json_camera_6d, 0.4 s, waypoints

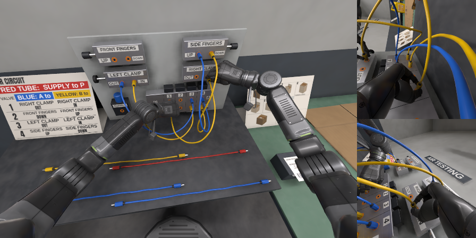R 133 -175 633, -49 -11 86, -77 -41 -49, 2, tips 14 34 124, 17 57 125, 7 45 63, -10 43 56, -22 42 51. L -40 -36 752, -9 -7 99, -99 10 -9, 3, tips 15 -34 124, 16 -58 125, 6 -45 62, -10 -43 56, -22 -42 51. Base. Head 0 48. Camera 620, 0 -67 -74
{"right": {"position": [0.133, -0.175, 0.633], "rotation": [-0.409, 0.905, -0.120, -0.768, -0.412, -0.490], "gripper": 0.002, "thumb": [0.014, 0.034, 0.124], "index": [0.017, 0.057, 0.125], "middle": [0.007, 0.045, 0.063], "ring": [-0.010, 0.043, 0.056], "little": [-0.022, 0.042, 0.051]}, "left": {"position": [-0.040, -0.036, 0.752], "rotation": [0.098, 0.992, 0.075, -0.991, 0.104, -0.086], "gripper": 0.003, "thumb": [0.015, -0.034, 0.124], "index": [0.016, -0.058, 0.125], "middle": [0.006, -0.045, 0.062], "ring": [-0.010, -0.043, 0.056], "little": [-0.022, -0.042, 0.051]}, "base": [0.000, 0.000, 0.000], "head": [0.000, 0.838]}

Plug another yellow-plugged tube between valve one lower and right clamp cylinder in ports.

{"right": {"position": [0.134, -0.178, 0.636], "rotation": [-0.411, 0.904, -0.118, -0.768, -0.413, -0.490], "gripper": 0.000, "thumb": [0.020, 0.071, 0.105], "index": [0.024, 0.022, 0.104], "middle": [0.007, 0.045, 0.063], "ring": [-0.010, 0.043, 0.056], "little": [-0.021, 0.041, 0.051]}, "left": {"position": [-0.042, -0.038, 0.754], "rotation": [0.098, 0.992, 0.078, -0.991, 0.104, -0.088], "gripper": 0.000, "thumb": [0.019, -0.071, 0.105], "index": [0.023, -0.023, 0.105], "middle": [0.006, -0.044, 0.063], "ring": [-0.010, -0.042, 0.056], "little": [-0.022, -0.042, 0.051]}, "base": [0.000, 0.000, 0.000], "head": [-0.001, 0.837]}
